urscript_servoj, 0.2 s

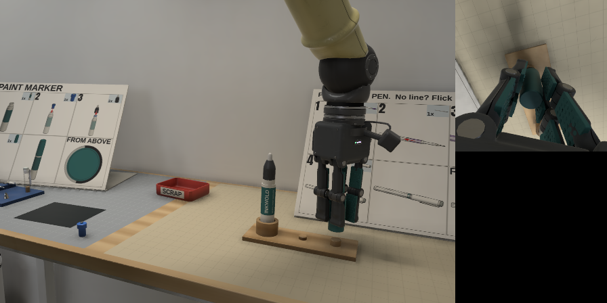R joints 145 -10 4 99 8 -45 93, 761 -102 69, 0 0 -100, -100 0 0, 23. Torso joints 405. Camera 272 -453 269, 59 79 -18, 81 -59 2
servoj([2.5321, -0.1809, 0.0667, 1.7282, 0.1477, -0.7912, 1.6250])
rq_move(204)
set_torso([0.405])

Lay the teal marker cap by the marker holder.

servoj([2.5185, -0.1826, 0.0658, 1.7327, 0.1501, -0.7716, 1.6233])
rq_move(255)
